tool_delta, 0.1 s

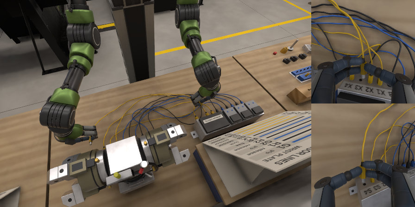R -291 618 229, 30 94 17, 89 -34 30, 4, tips 0 -11 128, 12 9 131, -12 11 131. L 213 619 408, -16 99 -1, 93 15 32, 4, tips 0 10 128, 12 -10 130, -12 -11 131. Base. Camera 691, -1 84 55, 100 1 0

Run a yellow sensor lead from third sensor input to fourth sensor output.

R468497527500503488496t500510494i500491494m500488492 L469498528499500512496t500491495i500510494m500512493 B500500500
